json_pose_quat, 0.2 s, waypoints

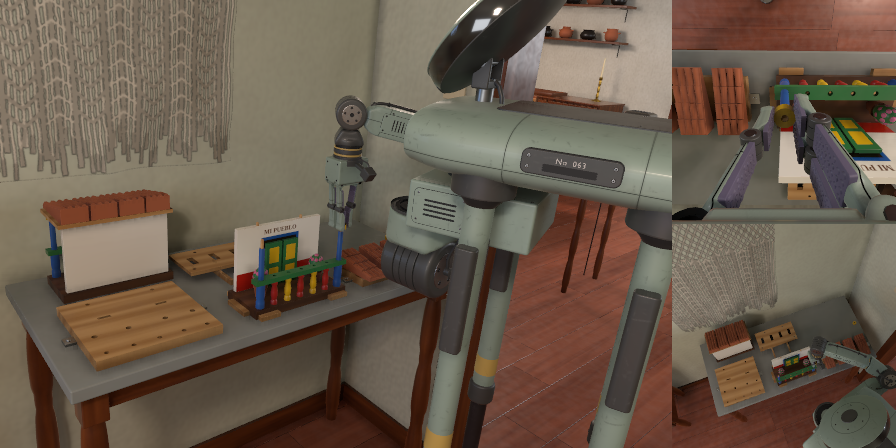R 485 -168 165, 0 0 -100, 34 94 0, 19. Base. Camera -108 941 590, 45 -83 -33, -86 -50 7
{"arm": {"position": [0.485, -0.168, 0.165], "rotation": [0.002, -0.173, -0.985, 0.000], "gripper": 0.019}, "base": [0.000, 0.000, 0.000]}

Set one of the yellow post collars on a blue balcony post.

{"arm": {"position": [0.486, -0.169, 0.159], "rotation": [0.000, -0.172, -0.985, 0.000], "gripper": 0.000}}
